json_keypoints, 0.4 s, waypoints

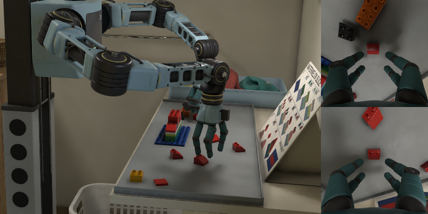R 511 -235 58, 0 0 -100, 42 91 0, 45, tips 19 -31 131, 19 31 131, -19 31 131, -19 -31 131. L 470 203 55, 0 0 -100, 79 61 0, 46, tips 19 31 131, 19 -31 131, -19 -31 131, -19 31 131. Base. Camera 552 -1675 559, -12 96 -26, 99 13 3
{"right": {"points": [511.5, -234.8, 178.4, 497.6, -264.7, 58.4, 525.3, -205.4, 58.3], "thumb": [18.8, -31.0, 131.1], "index": [18.6, 30.7, 131.3], "middle": [-18.6, 31.3, 131.2], "ring": [-18.6, -30.7, 131.2]}, "left": {"points": [469.6, 202.7, 174.6, 495.8, 223.0, 54.7, 443.7, 182.9, 54.5], "thumb": [18.6, 31.0, 131.1], "index": [18.6, -30.9, 131.0], "middle": [-18.6, -30.5, 131.1], "ring": [-18.6, 31.0, 131.1]}, "base": [0.0, 0.0, 0.000]}

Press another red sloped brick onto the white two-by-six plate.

{"right": {"points": [511.5, -234.8, 178.3, 497.6, -264.7, 58.4, 525.3, -205.1, 58.3], "thumb": [18.8, -30.8, 131.4], "index": [18.6, 31.0, 131.4], "middle": [-18.6, 31.2, 131.6], "ring": [-18.6, -31.0, 131.3]}, "left": {"points": [467.1, 202.1, 170.3, 493.3, 222.4, 50.4, 441.2, 182.3, 50.2], "thumb": [18.5, 31.3, 130.6], "index": [18.6, -31.5, 130.6], "middle": [-18.6, -30.7, 130.7], "ring": [-18.6, 31.4, 130.7]}, "base": [-0.1, 0.0, 0.000]}
